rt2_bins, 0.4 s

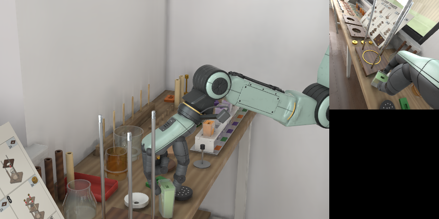R -4 592 72, -14 1 -99, 4 100 0, 12, tips 20 33 148, 21 75 150, 8 52 84, -13 48 74. Base. Camera -1054 955 681, 88 -30 -35, -32 -95 1

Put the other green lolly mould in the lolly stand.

0 128 128 140 128 128 128 255 128 128 128 128 128 128 128 128 125 128 129 125 128 128 128
